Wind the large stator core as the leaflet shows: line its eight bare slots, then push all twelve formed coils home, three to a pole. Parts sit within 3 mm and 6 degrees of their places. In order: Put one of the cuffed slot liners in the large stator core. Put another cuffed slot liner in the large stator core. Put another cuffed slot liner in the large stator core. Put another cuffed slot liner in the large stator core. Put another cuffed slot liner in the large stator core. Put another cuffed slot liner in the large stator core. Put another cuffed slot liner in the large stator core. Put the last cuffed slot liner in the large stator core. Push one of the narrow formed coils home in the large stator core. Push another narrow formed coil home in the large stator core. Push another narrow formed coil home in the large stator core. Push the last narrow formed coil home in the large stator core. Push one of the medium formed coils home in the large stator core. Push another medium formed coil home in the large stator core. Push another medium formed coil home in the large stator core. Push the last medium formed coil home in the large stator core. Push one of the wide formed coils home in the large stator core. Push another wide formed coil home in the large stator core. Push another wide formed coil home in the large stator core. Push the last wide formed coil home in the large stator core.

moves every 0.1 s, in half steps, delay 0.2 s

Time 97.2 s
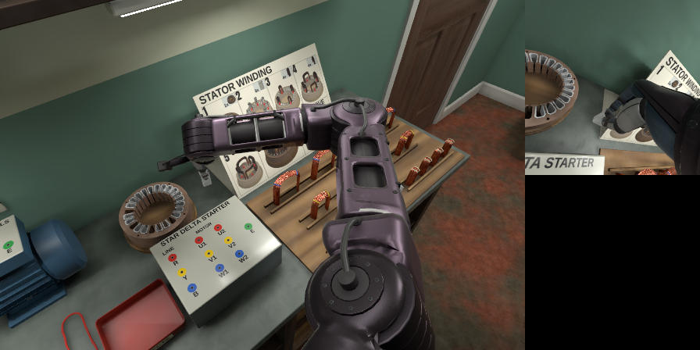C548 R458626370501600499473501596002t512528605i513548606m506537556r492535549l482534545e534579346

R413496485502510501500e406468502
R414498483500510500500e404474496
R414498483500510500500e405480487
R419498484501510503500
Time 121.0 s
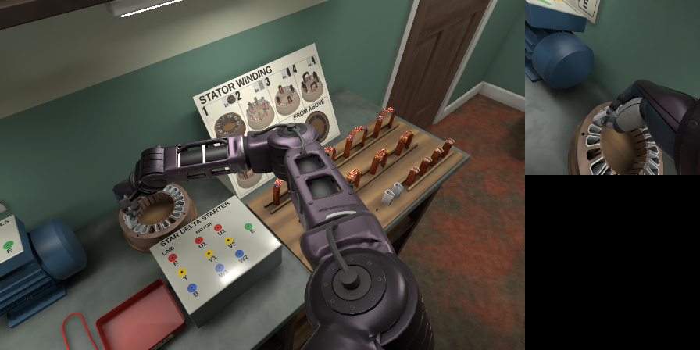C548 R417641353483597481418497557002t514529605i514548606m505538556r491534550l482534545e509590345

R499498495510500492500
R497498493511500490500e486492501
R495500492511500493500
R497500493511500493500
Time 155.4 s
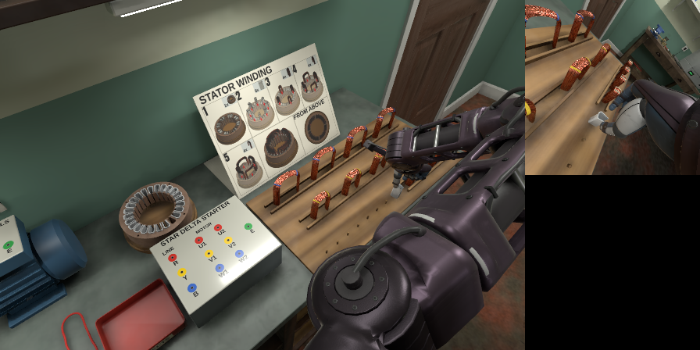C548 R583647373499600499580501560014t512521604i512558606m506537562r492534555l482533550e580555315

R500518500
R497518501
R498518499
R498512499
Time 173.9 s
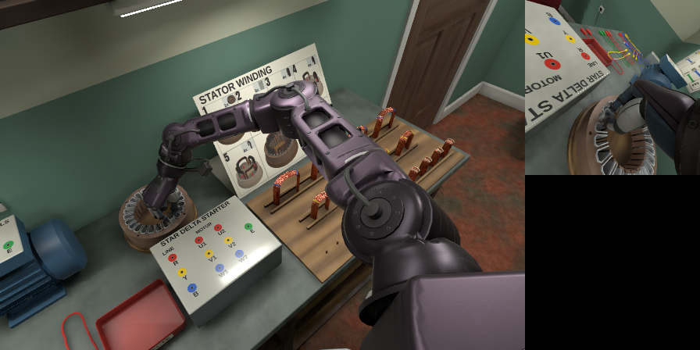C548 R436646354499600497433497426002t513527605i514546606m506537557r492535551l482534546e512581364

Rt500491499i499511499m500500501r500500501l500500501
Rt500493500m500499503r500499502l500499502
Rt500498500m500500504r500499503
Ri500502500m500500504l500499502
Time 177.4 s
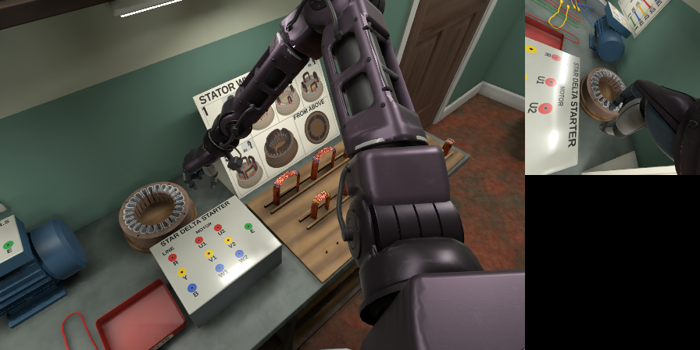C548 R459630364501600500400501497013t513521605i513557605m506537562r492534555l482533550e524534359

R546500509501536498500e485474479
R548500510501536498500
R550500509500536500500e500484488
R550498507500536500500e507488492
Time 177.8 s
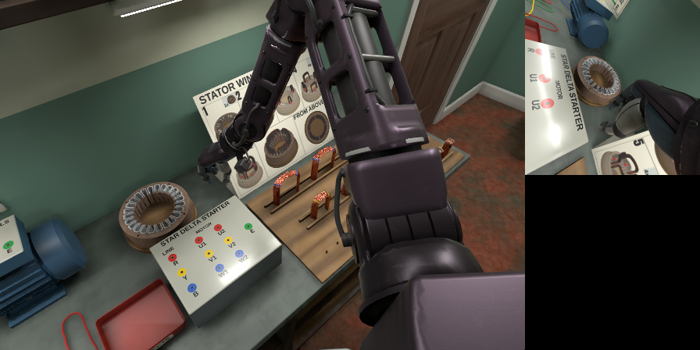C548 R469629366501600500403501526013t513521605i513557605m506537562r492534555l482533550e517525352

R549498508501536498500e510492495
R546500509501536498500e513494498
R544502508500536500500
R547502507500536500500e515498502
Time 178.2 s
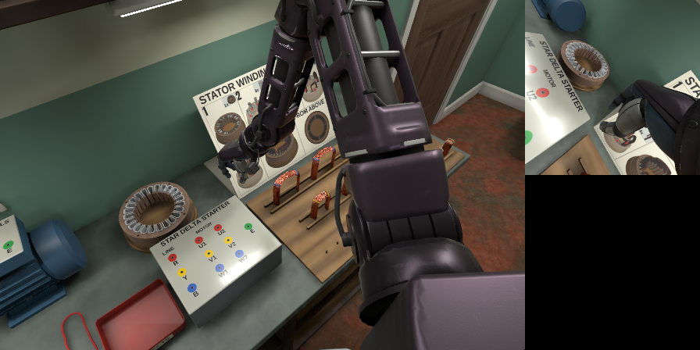C548 R480629368501600500414501551013t513521605i513557605m506537562r492534555l482533550e518521350

R547500507501536498500e521498503
R547498507501536498500
R547498507500536500500e522500502
R545498506500536500500e528500503
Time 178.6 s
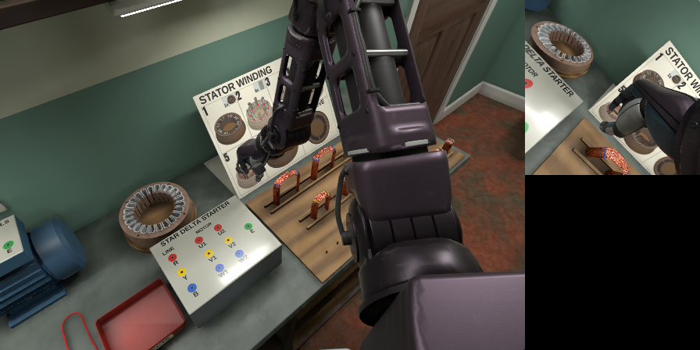C548 R490629370501600500430501572013t513521605i513557605m506537562r492534555l482533550e522521350

R545500506500536500500e527502505
R545500506501536498500e526502504
R545500506501538498500e527504505
R546500509500538500500e528504503
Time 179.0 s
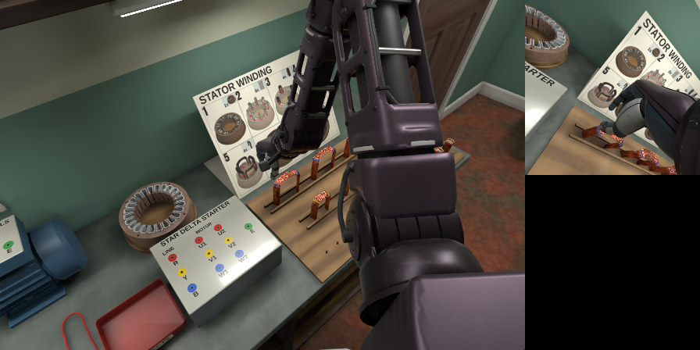C548 R500629372501600499452501588013t513521605i513557605m506537562r492534555l482533550e527521351

R546500509500536500500e528504503
R547500507501536498500e529504501
R548500506501536498500e531504502
R547500507500536500500e532504501
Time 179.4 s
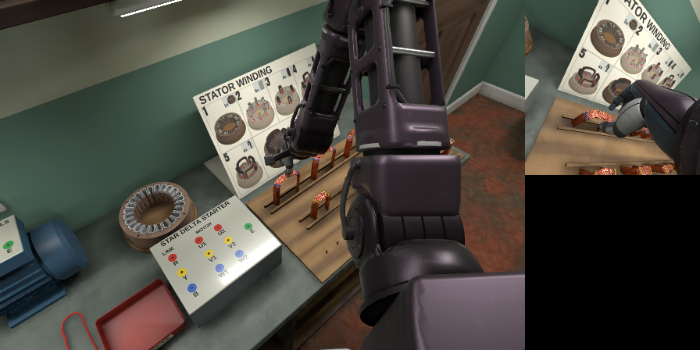C548 R510629373500600499477501597013t513521605i513557605m506537562r492534555l482533550e534521351

R547498507500536500500e532504501
R543498507501532498500e528504500
R524500503501518498500
hold
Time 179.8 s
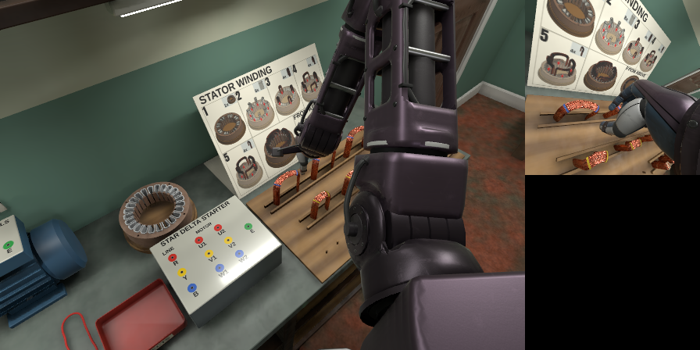C548 R520629375500600499504501600013t513521605i513557605m506537562r492534555l482533550e541522351

hold
hold
hold
hold
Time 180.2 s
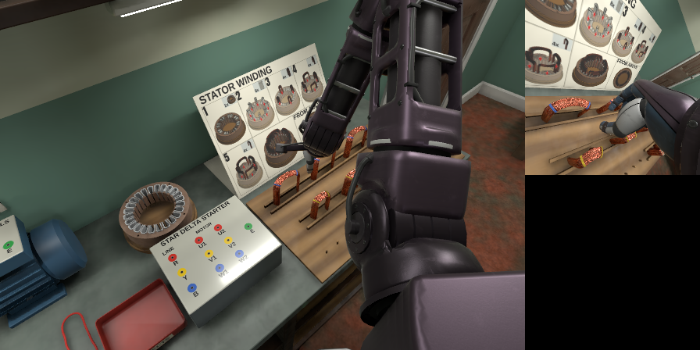C548 R524629375501600499512501599013t513521605i513557605m506537562r492534555l482533550e543523351

R497500498
hold
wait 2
R518500501500514500500e514502499
R537500504500530500500e529506499
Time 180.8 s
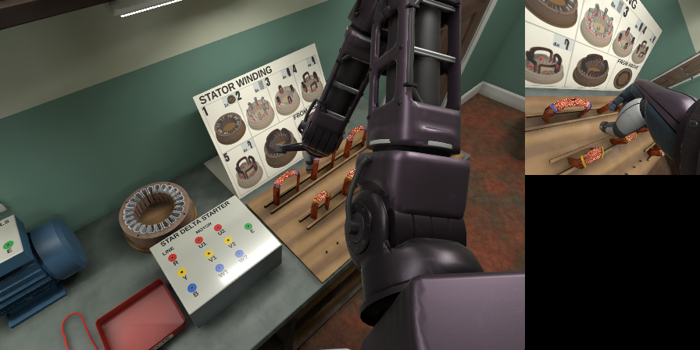C548 R523629375501600499512501599013t513521605i513557605m506537562r492534555l482533550e542523352

R548498506500538500500e537506497
R549498504500536500500e535504496
R549498504500536500500
R549498504500538500500
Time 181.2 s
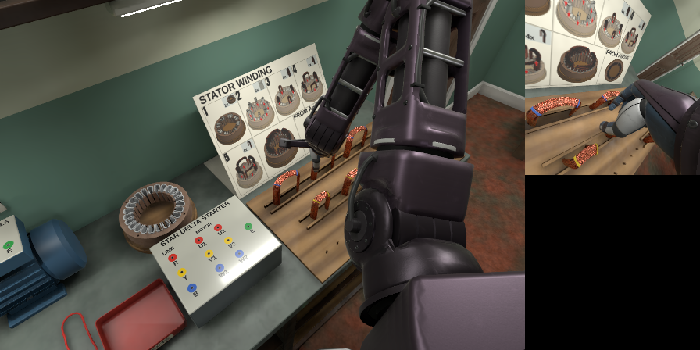C548 R530629376500600499529501596013t513521605i513557605m506537562r492534555l482533550e547524351

R548498506500536500500
R546500505500536500500
R546500505499536497500
R548498506499536497500
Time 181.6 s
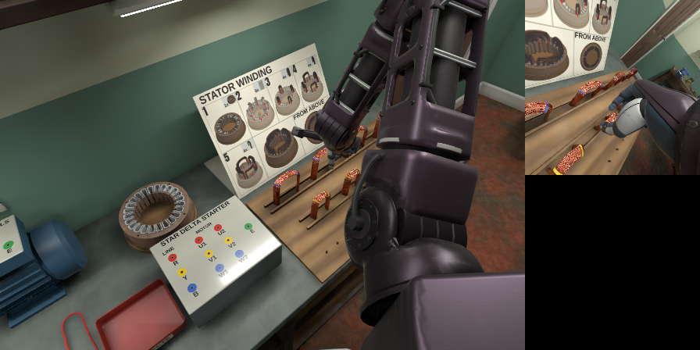C548 R540629377499600499553501585013t513521605i513557605m506537562r492534555l482533550e551523350

R549496508501536498500
R549496508500536500500
R548498506500536500500
R548498506500536500500
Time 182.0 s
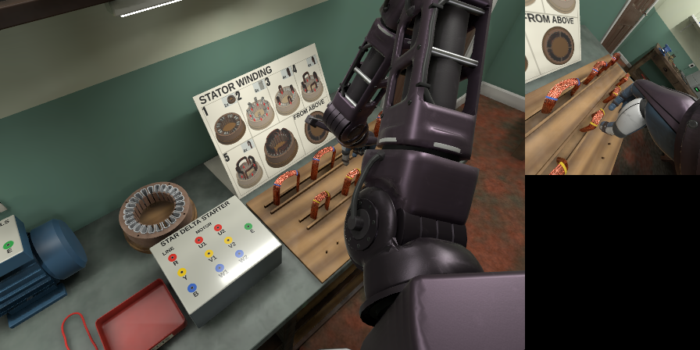C548 R549629379500600498571501570013t513521605i513557605m506537562r492534555l482533550e551522349

R548500506501536498500
R548500506501536498500
R548500506500538500500e488506509
R546500505500536500500
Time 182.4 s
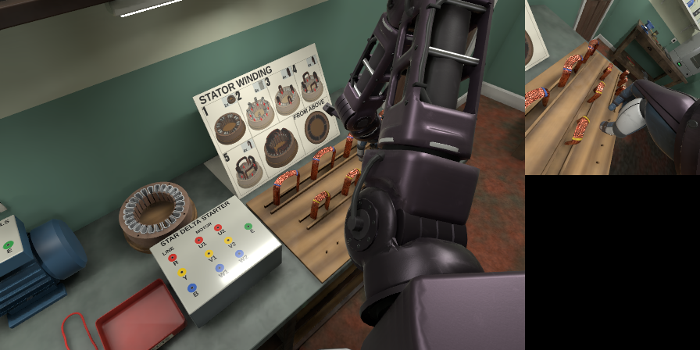C548 R560629380499600499589502546013t513521605i513557605m506537562r492534555l482533550e551522349

R540502503501536498500
R534504502501536498500t500499500i500501500
R529504501501536498500
R526506499504536498500
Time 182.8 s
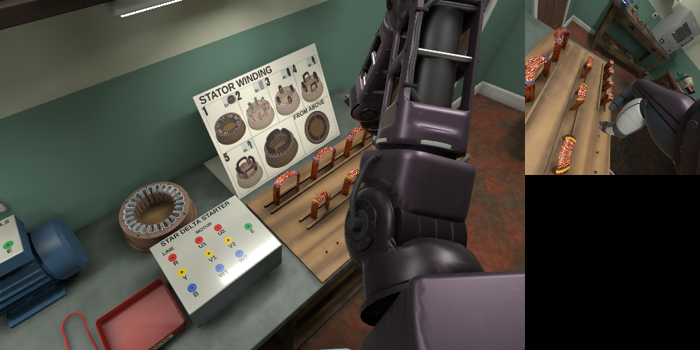C548 R570629382499600499598501520013t513521605i513557605m506537562r492534555l482533550e550524351

R526506499504536498500
R526506499504536498500t500499500i500501500
R526508499504536498500
R526508499504534498500t500499500
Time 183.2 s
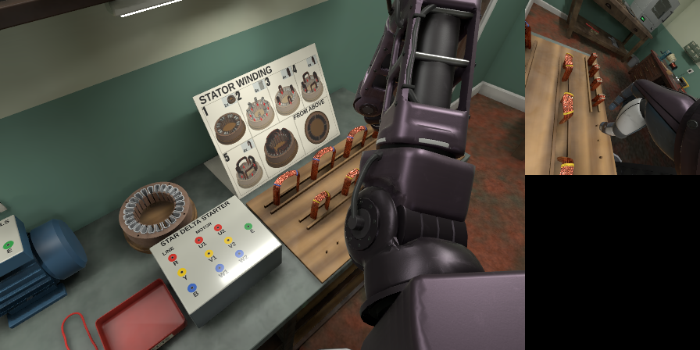C548 R575631382500600501600500497015t513520605i513558605m506537562r492534555l482533550e552527353

R527508498503536499500
R527508498503536499500t500499500i499501500
R526508499504536498500
R526506499504536498500t500499500i500501500
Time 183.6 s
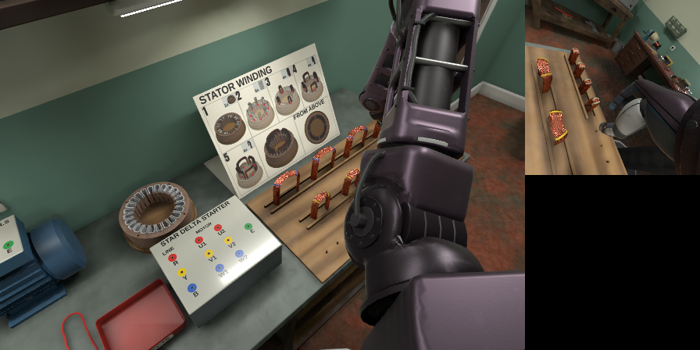C548 R582633383501600504595500468016t513519605i513559605m506537562r492534555l482533550e555532354

R525506501504536498500t500499500i500501500
R525506501503536499500t500499500i500501500
R525508501503536499500t500499500
R526508499504534498500t500499500i500501500
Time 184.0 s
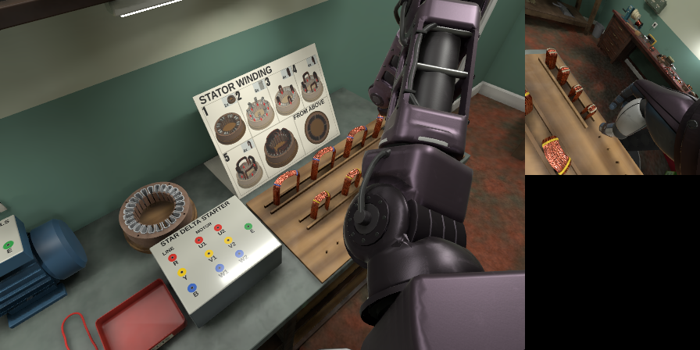C548 R588634384504600506583500444017t512518605i513560605m506537562r492534555l482533550e558537356

R523510500504532498500
R520512498503528499500
R511520497501516498500
R500528496
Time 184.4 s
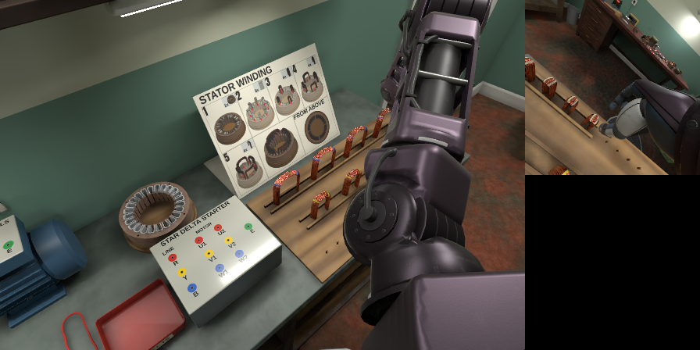C548 R593636385506600506568501427019t512518605i513561605m506537562r492534555l482533550e561543357

R495520497
R497506498
hold
hold
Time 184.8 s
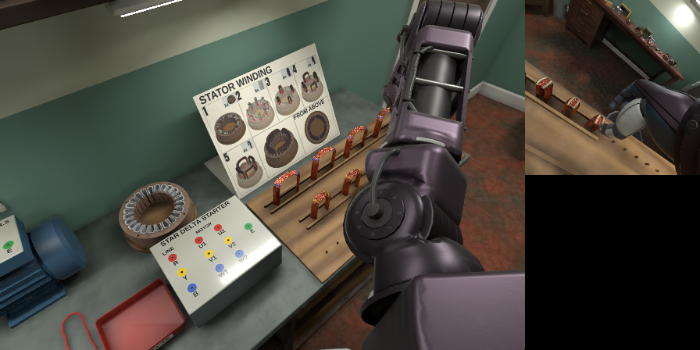C548 R595641384507600506560501420019t512517605i513561605m506537562r492534555l482533550e562548359

hold
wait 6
R498504499501500498500
R497510501
R496516500501500498500
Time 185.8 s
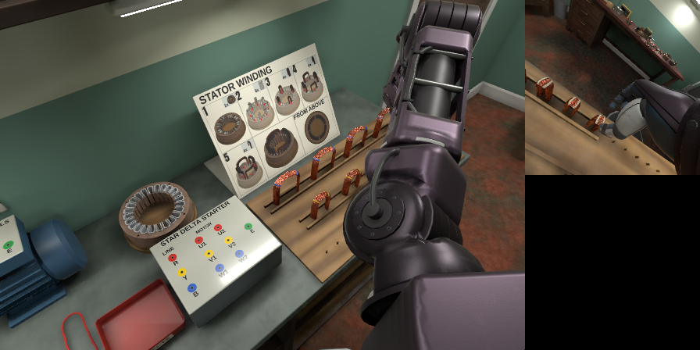C548 R595641385507600507560501420019t512517605i513561605m506537562r492534555l482533550e562548359

R496518500
R497518498
R499514497
R497512498
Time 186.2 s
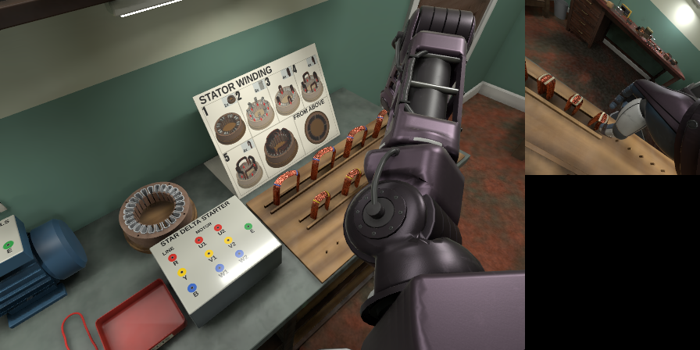C548 R595645385508599507560501420019t512517605i513561605m506537562r492534555l482533550e561550360

R497508498
hold
hold
Rt500505500i500495500
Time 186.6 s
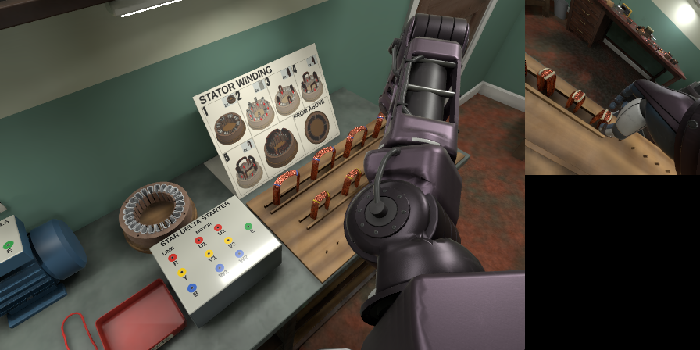C548 R595648385508599507560501420019t512517605i513561605m506537562r492534555l482533550e561553360

hold
Rt500505500
Rt500505500i500495500
Rt500504500
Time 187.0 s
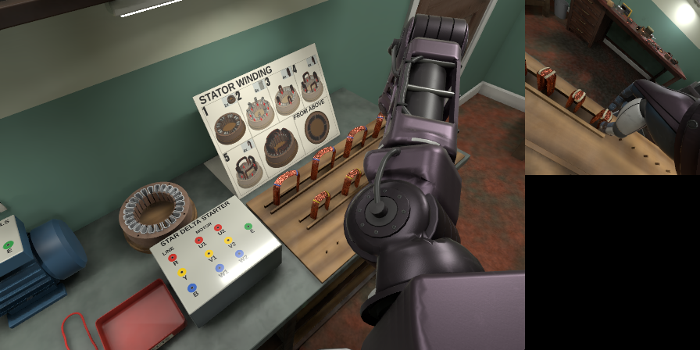C548 R594648385508599507560501420013t512521605i513558605m506537562r492534555l482533550e561553360

Rt500504500i500495500
Rt500504500i500495500
Rt500501500i500499500
Rt501506498i501494498m500500499l501500499
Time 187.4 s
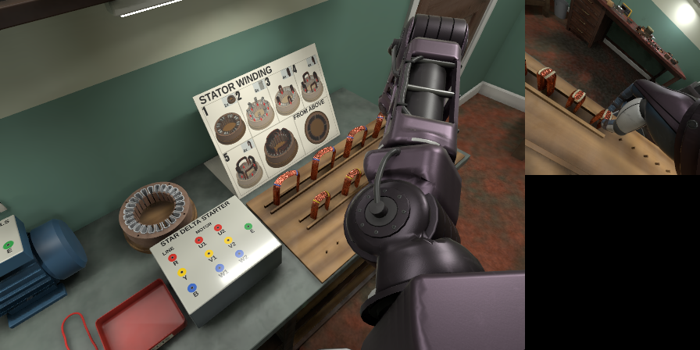C548 R595648385508599507560501420007t513525605i513554606m506537562r492534555l482533550e561553360

Rt501511496i502489496m500500497r500500498l501500498
Rt502515495i503485495
Ri502486495m500500497r500500497l501500498
Rm500500497l500500498
Rr500500498
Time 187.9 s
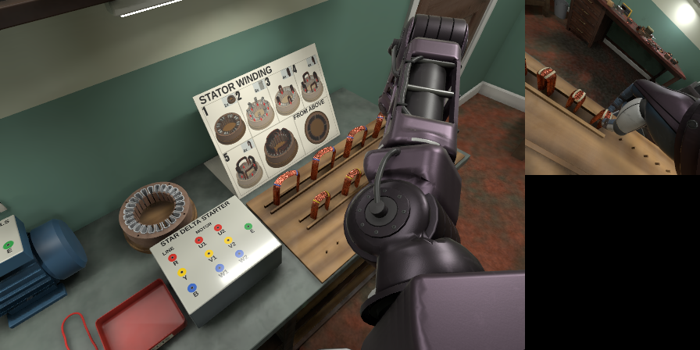C548 R594648385508599507560501420005t513526604i513552605m506537561r492534554l483533549e561553360

Rt501515495m500500497r500500498l500500498
hold
Rm500500497r500500498l500501498
hold
Rm500500498r500500498l500501498
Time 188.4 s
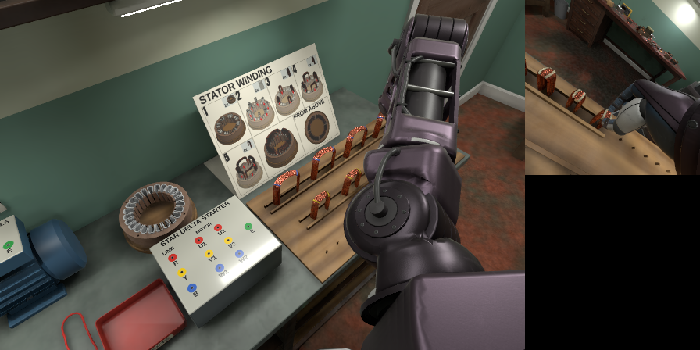C548 R594648385508599507560501420005t513527604i513552605m506537556r492534551l482533546e561553360

hold
R498496499
R498480499m500501499r500501499l500501499
R497460498
R495440497500498500500
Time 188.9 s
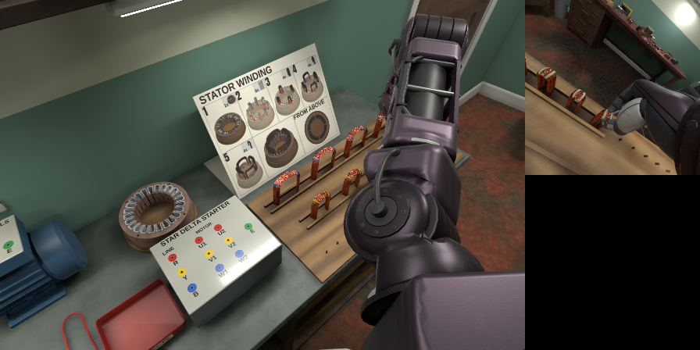C548 R595648385508599507560501420005t513527604i513552605m506537554r492533549l482534544e561553360

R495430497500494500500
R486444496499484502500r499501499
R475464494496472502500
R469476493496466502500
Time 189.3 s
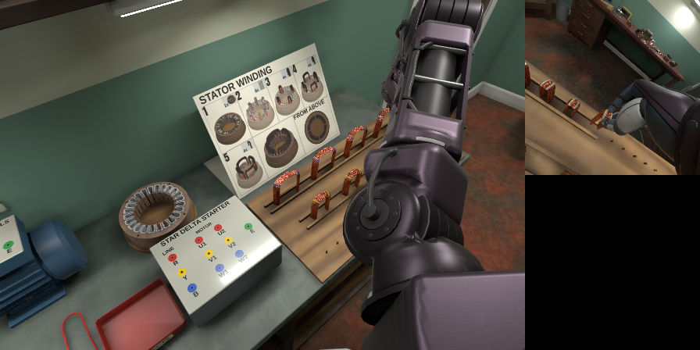C548 R594637385508599507562501422005t513527604i513552605m506538553r492534548l482535543e561544358

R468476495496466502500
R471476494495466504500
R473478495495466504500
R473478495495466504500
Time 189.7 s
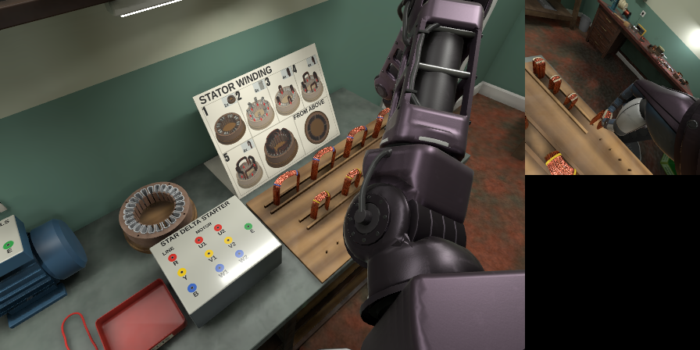C548 R589631384505600507576500435005t513527604i513552605m506538553r491535547l482535543e558535355

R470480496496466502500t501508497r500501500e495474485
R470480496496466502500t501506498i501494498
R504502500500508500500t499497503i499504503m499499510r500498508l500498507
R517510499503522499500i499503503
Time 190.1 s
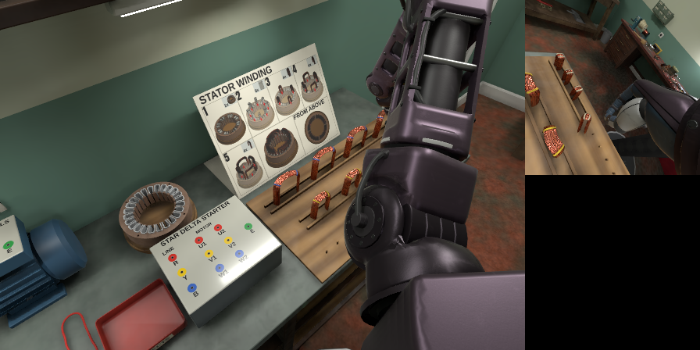C548 R583626383501600503591500459000t513535602i514544603m506538553r491535547l482535543e556528352

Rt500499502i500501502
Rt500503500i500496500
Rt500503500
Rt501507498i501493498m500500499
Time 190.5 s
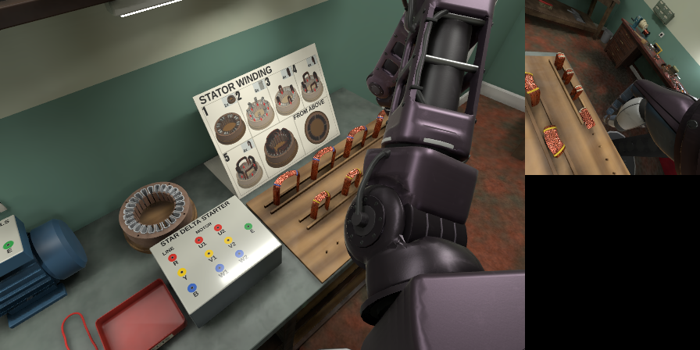C548 R584627384501600504590501456000t512533604i513547606m505537562r491533555l482533549e557529352

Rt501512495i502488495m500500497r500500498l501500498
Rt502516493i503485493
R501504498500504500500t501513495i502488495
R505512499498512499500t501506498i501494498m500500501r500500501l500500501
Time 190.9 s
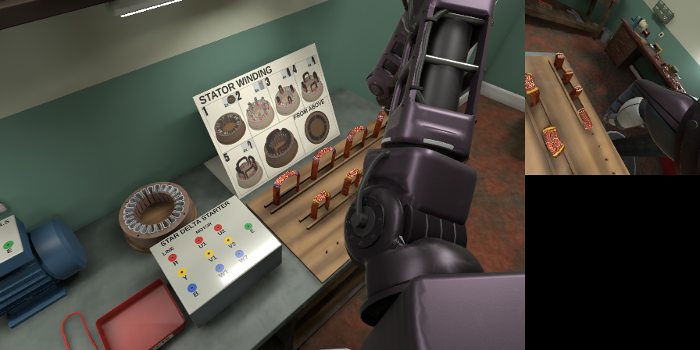C548 R584627383501600504590501456000t512536604i514544605m505537561r491533555l482533550e557529352

R513522498497520501500t501491500i499508500m500500502
R519532500499526502500t501490501i499509500
R522536499499530502500t501486501i499513500r500500501l500500501
R520538498497532501500m500500501
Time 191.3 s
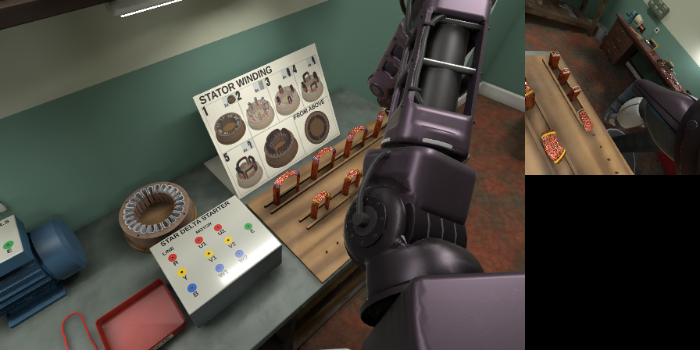C548 R585628384501600503587500451000t512536604i514544605m505537560r491533554l482533549e558532354

R520544498497530501500t500490500i499510500
R517548499499530502500
R515550498500528500500i500504500
R513546498500524500500
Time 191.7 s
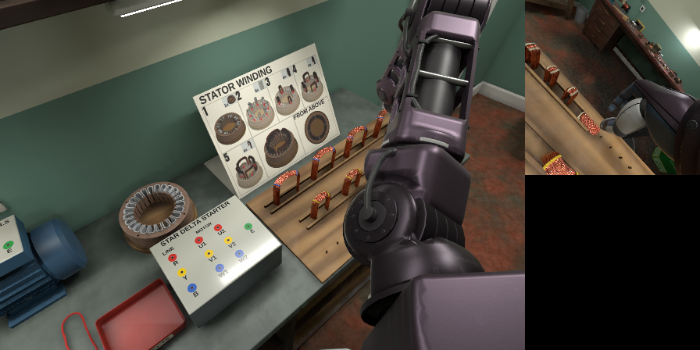C548 R590638384500600501572500431013t513521605i513557605m505537562r491533555l482533550e561543357

R507540500500518500500e525556501
R503530499500514500500e546548486
R503518495501510498500e543536484
R503506495
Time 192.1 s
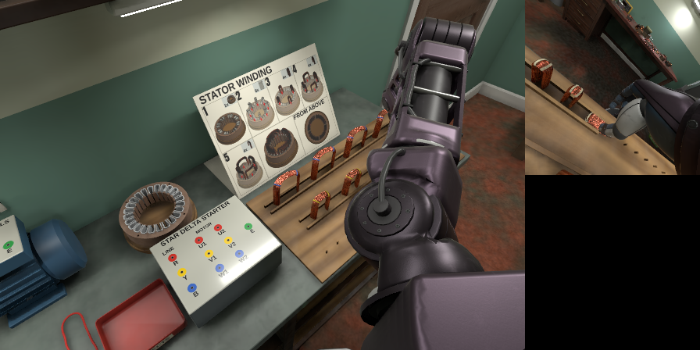C548 R593647384499600500560501420019t513517604i513561605m505537562r491533555l482533550e564555359

hold
hold
hold
hold
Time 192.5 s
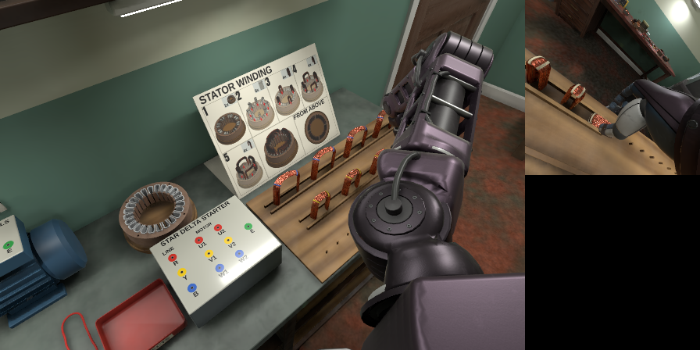C548 R594651384500600500555500417019t513517604i513561605m505537562r491533555l482533550e570560357

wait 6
R499500497
R501504498500498500500
R501508498e508514498
R501510498500498500500
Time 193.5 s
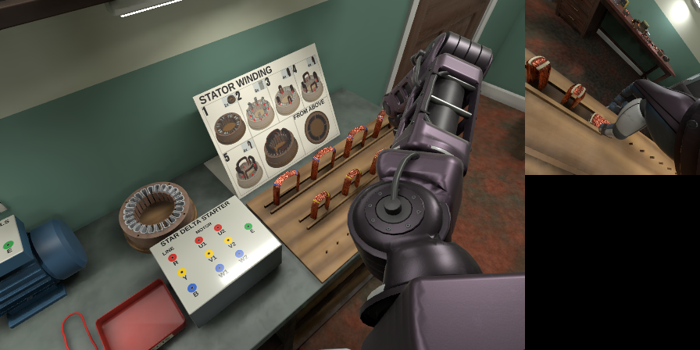C548 R594651384500600501555500417019t513517604i513561605m505537562r491533555l482533550e570560357

R502510497
R499510497
R499508497e514518492
R499508497
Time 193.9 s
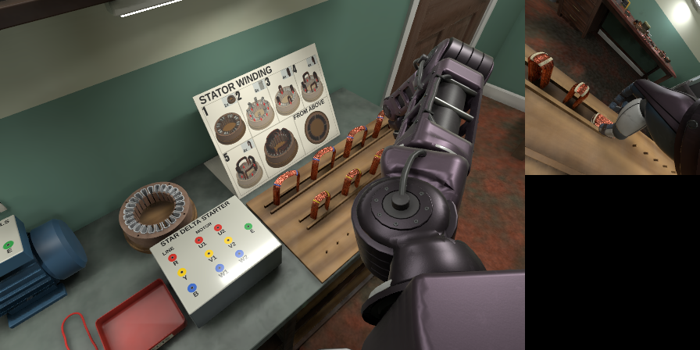C548 R595653384500600500556500417019t513517604i513561605m505537562r491533555l482533550e571562357

R499510497e510518495
R498510499
R498510499
R498510499
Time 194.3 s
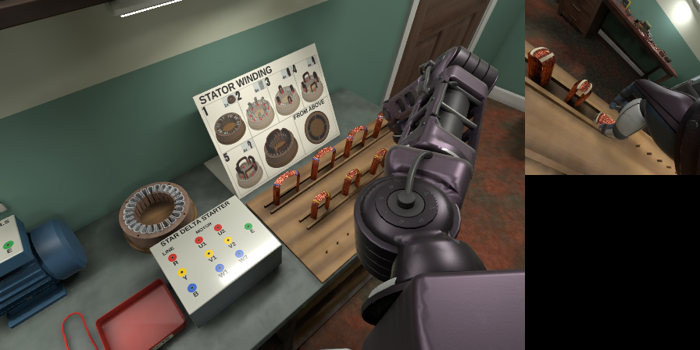C548 R595655384500600500556500417019t513517604i513561605m505537562r491533555l482533550e573565356

R497508498
R498504496
hold
hold
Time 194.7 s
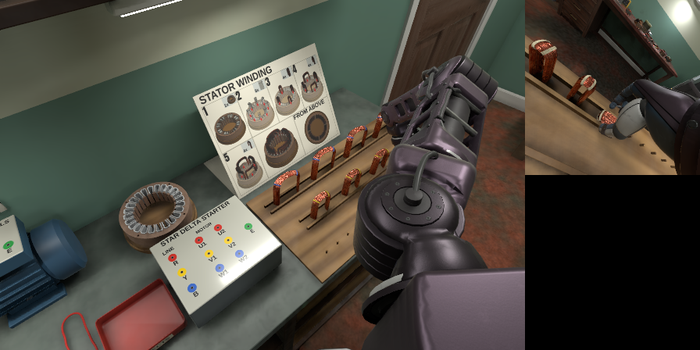C548 R595658385500600500556500417019t513517604i513561605m505537562r491533555l482533550e575569355

hold
Rt500506500i500496500
hold
Ri500496500
Rt500505500i500496500
Rt500504500i500496500
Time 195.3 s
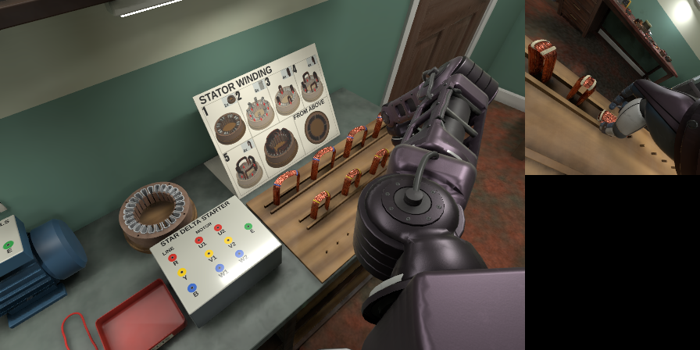C548 R595658384500600500556500417014t513521605i513559605m505537562r491533555l482533550e575569355

Rt500504500i500495500
Rt500504500i500495500
Rt500505500i500495500
Rt500502499i500498499
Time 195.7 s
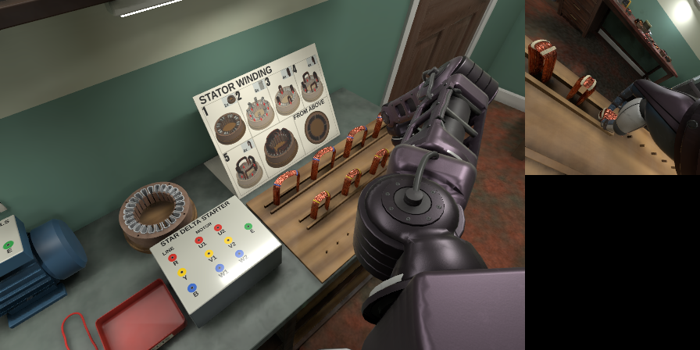C548 R595658384500600500556500417007t513526605i513554605m505537562r491533555l482533550e575569355

Rt500505498i500496498m500500498r500501499l500500499
Rm500500497r500500498l500500498
Rt500506499i501494499
Rm500500497r500500498l501500498
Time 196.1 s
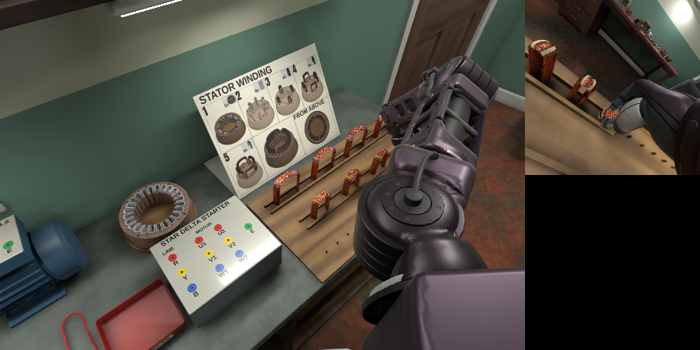C548 R595658384500600500556500417006t513527605i513553605m505537562r491533555l482533550e575569355

hold
hold
Rm500500499r500501498l500501499
hold
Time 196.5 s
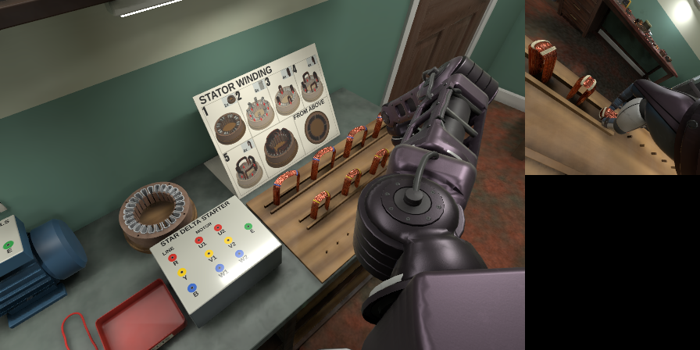C548 R595658384500600500556500417004t513528605i513551605m505537559r491534553l482533547e575569355

hold
R497496498
R498494496
R499490497
R499486497
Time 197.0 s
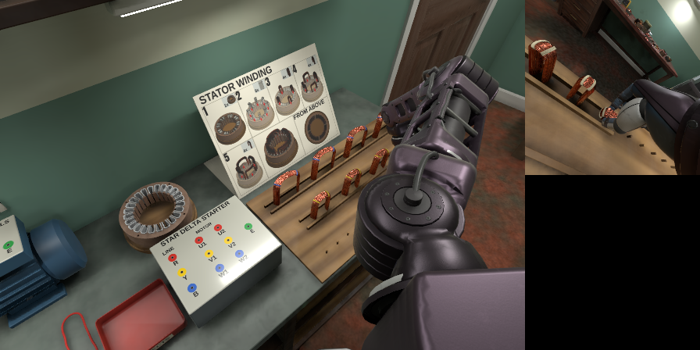C548 R595658384500600500556500417003t513528605i513551605m505537558r492535551l482534546e575568355

R499484497t501505498
R499484497
R499484497
R497486498
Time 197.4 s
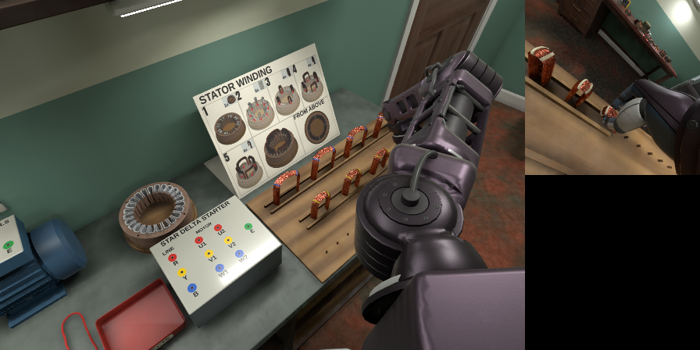C548 R595655384500600500556500417001t513530604i514549605m505537558r492535551l482534546e575566354

R497488498
R498492499e492492505
R499494497
Rt499502500
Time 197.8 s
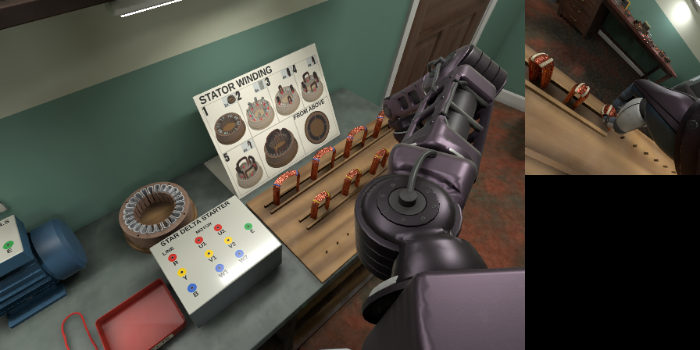C548 R595653384500600500556500417000t513531603i514549605m505537558r492535551l482534546e576564354

hold
hold
hold
hold
hold
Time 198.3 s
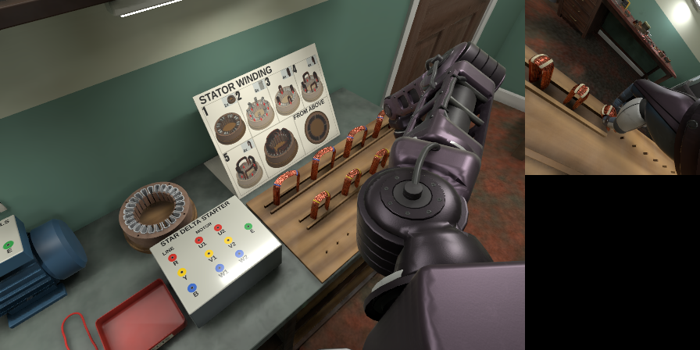C548 R595652384500600500556500417000t513530604i514549605m505537558r492535551l482534546e575563355

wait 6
R497496498
R495492497t501503499
R495490497
R493488496
R493488496
